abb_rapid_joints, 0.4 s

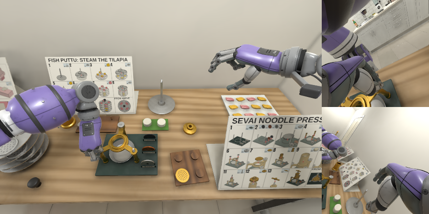R joints 33 59 -10 119 90 -52 -19, 448 -182 363, 32 38 -87, 56 66 50, 60, tips 15 10 124, 24 85 125, 7 85 125, -10 40 66. L joints 63 47 -70 91 94 -106 -127, 329 239 121, -1 1 -100, 98 17 -1, 3, tips 26 -39 122, 23 -53 125, 6 -61 125, -10 -43 55. Torso joints 526. Base. Head 0 48. Camera 97 2 621, 67 0 -74, 0 -100 0
T_ROB_R: MoveAbsJ [33.0,59.3,-9.7,119.3,90.1,-51.6,-18.6], vmax, fine, tool0;
T_ROB_R: g_MoveTo 59.9;
T_ROB_R: Set_thumb [15.1,9.7,124.4];
T_ROB_R: Set_index [23.9,84.6,125.5];
T_ROB_R: Set_middle [6.5,84.6,125.4];
T_ROB_R: Set_ring [-10.0,40.0,66.0];
T_ROB_L: MoveAbsJ [62.9,47.5,-69.6,90.9,94.1,-106.1,-126.9], vmax, fine, tool0;
T_ROB_L: g_MoveTo 3.1;
T_ROB_L: Set_thumb [25.9,-38.8,122.2];
T_ROB_L: Set_index [23.2,-52.6,124.8];
T_ROB_L: Set_middle [6.3,-61.3,124.9];
T_ROB_L: Set_ring [-10.0,-43.0,55.4];
Set_torso [526.4];
Set_base [0.0,0.0,0.0];
Set_head [0.0,48.0];

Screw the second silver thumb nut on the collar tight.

T_ROB_R: MoveAbsJ [32.9,59.3,-9.7,119.1,90.3,-51.6,-18.8], vmax, fine, tool0;
T_ROB_R: g_MoveTo 59.5;
T_ROB_R: Set_index [23.9,84.8,125.5];
T_ROB_R: Set_ring [-10.0,40.3,65.7];
T_ROB_L: MoveAbsJ [62.9,47.6,-69.6,90.9,94.1,-106.4,-126.9], vmax, fine, tool0;
T_ROB_L: g_MoveTo 0.0;
T_ROB_L: Set_thumb [17.9,-50.8,118.2];
T_ROB_L: Set_index [21.3,-44.2,121.9];
T_ROB_L: Set_middle [5.5,-51.3,121.8];
T_ROB_L: Set_ring [-10.0,-42.7,55.6];
Set_base [0.0,-0.1,0.0];
